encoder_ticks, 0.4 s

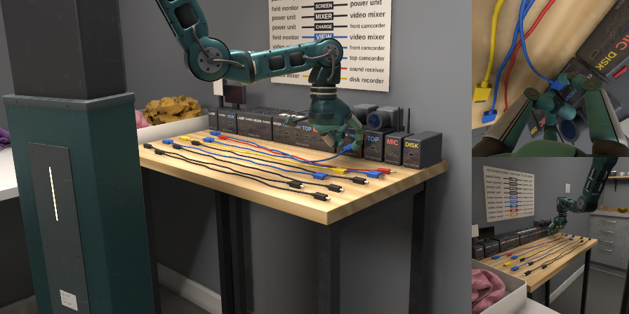R joints 44 17 80 -4 -101 -35, 439 -290 36, 56 -11 -82, 81 -12 57, 35, tips 0 30 107, 20 12 153, -21 12 153. Torso joints 773. Base. Camera -724 -786 355, 79 55 -26, 56 -83 -5
2545,2241,2955,2003,903,1651,35,0,30,107,20,12,153,-21,12,153,773,0,0,2048

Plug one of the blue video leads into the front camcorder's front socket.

2549,2216,2960,2020,918,1702,34,0,30,106,20,12,153,-21,12,153,773,0,0,2048
